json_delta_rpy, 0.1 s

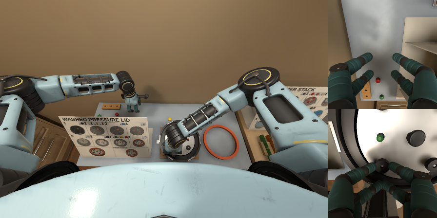R 223 -45 92, -8 1 -100, -4 -100 -1, 19, tips 18 -17 130, 19 18 130, -19 5 126, -19 -5 126. L 459 171 156, 0 0 -100, -100 3 0, 34, tips 18 25 131, 19 -25 131, -19 -25 131, -19 25 131. Base. Head 0 60. Camera 121 1 730, 49 0 -87, 0 -100 0

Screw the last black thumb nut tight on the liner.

{"right": {"position": {"x": -0.1, "y": 1.5, "z": 0.2}, "rotation": {"roll": 0.0, "pitch": 0.0, "yaw": -4.7}, "grip": 0.03, "thumb": {"thumb_x": 1.0, "thumb_y": 2.9, "thumb_z": -1.8}, "index": {"index_x": 0.0, "index_y": -3.7, "index_z": -3.1}, "middle": {"middle_x": 0.0, "middle_y": -3.8, "middle_z": -2.2}, "ring": {"ring_x": 0.0, "ring_y": 3.3, "ring_z": -1.8}}, "left": {"grip": 0.30}}
